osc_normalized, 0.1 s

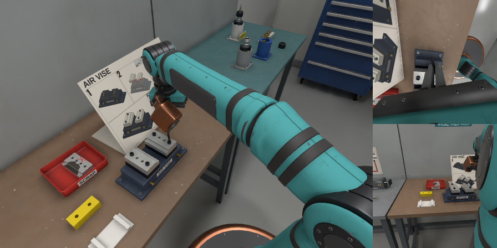R 404 -275 998, -12 -1 -99, -99 -12 12, 5. Camera 165 256 1525, 25 -69 -68, -94 -34 0

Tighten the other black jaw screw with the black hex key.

[-0.001, 0.000, -0.007, 0.000, 0.000, 0.000, 0.99]
